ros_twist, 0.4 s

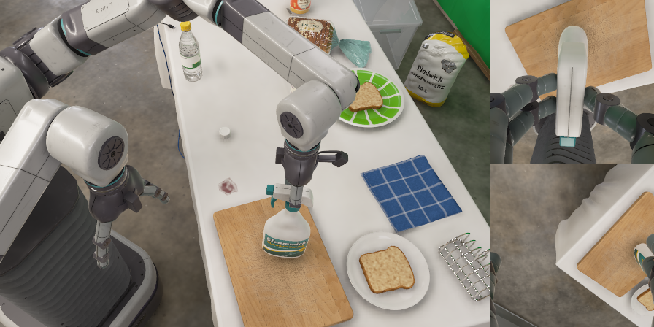R 486 64 374, 0 0 -100, 0 100 0, 126, tips 0 -75 146, 12 74 147, -12 74 147. L 674 309 308, -1 0 -100, 45 -89 0, 18, tips 0 16 144, 12 -18 146, -12 -19 146. Camera 843 -110 1046, -32 47 -82, 84 54 -2

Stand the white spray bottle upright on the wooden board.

right_twist: {linear: {x: 0.001, y: -0.001, z: 0.000}, angular: {x: 0.00, y: 0.00, z: 0.00}}
right_gripper: {position: 0.126}
right_thumb: {thumb_x: 0.000, thumb_y: 0.000, thumb_z: 0.000}
right_index: {index_x: 0.000, index_y: 0.000, index_z: 0.000}
right_middle: {middle_x: 0.000, middle_y: 0.000, middle_z: 0.000}
left_twist: {linear: {x: 0.049, y: -0.092, z: -0.003}, angular: {x: -0.01, y: -0.01, z: 0.25}}
left_gripper: {position: 0.003}
left_thumb: {thumb_x: 0.000, thumb_y: 0.000, thumb_z: 0.000}
left_index: {index_x: 0.000, index_y: 0.000, index_z: 0.000}
left_middle: {middle_x: 0.000, middle_y: 0.000, middle_z: 0.000}
